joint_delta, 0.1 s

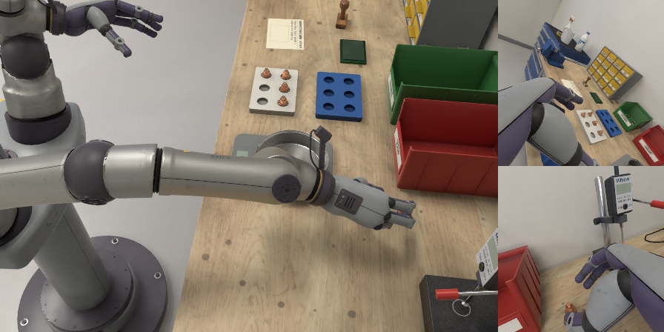R joints -1 60 42 124 -14 -86, 858 -175 969, 64 45 -62, 68 -71 18, 49, tips 17 19 136, 25 84 138, 5 84 138, -11 30 88. L joints -63 3 133 98 -80 16, 351 113 1116, 88 -30 -38, -29 -95 9, 106, tips 17 12 136, 28 -115 137, 6 -116 138, -18 -116 134. Camera 614 -694 1674, -3 64 -77, 100 5 0

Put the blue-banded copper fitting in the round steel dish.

R502522468534496465494t500504500i500496500m500496500r500500499
